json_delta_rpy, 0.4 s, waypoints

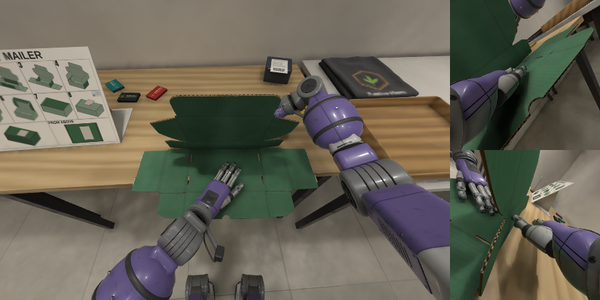R 566 -113 797, 0 19 -98, 1 98 19, 45, tips 77 88 78, 27 143 97, 4 153 102, -18 145 98. L 354 3 735, 31 -15 -94, -84 43 -35, 30, tips 56 -104 74, 27 -143 96, 5 -153 102, -18 -145 97. Base. Head 0 55. Camera 170 0 1261, 57 0 -82, 0 -100 0

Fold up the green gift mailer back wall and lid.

{"right": {"position": {"x": 13.3, "y": -25.9, "z": -1.4}, "rotation": {"roll": -0.1, "pitch": -0.4, "yaw": 0.0}, "grip": 0.32, "thumb": {"thumb_x": -19.9, "thumb_y": 14.2, "thumb_z": -2.6}, "middle": {"middle_x": -0.1, "middle_y": -0.4, "middle_z": 0.3}, "ring": {"ring_x": 0.0, "ring_y": 0.1, "ring_z": -0.1}}, "left": {"position": {"x": -1.4, "y": 2.4, "z": -10.4}, "rotation": {"roll": 1.3, "pitch": 3.1, "yaw": 0.5}, "grip": 0.16, "thumb": {"thumb_x": 0.0, "thumb_y": 0.1, "thumb_z": 0.1}, "index": {"index_x": -1.0, "index_y": 1.4, "index_z": 1.9}, "middle": {"middle_x": -2.9, "middle_y": 16.1, "middle_z": 15.0}, "ring": {"ring_x": 0.8, "ring_y": 1.1, "ring_z": 1.3}}, "base": {"forward": 0.1, "left": 0.0, "turn_left": 0.0}, "head": {"pan": 0.2, "tilt": -0.1}}
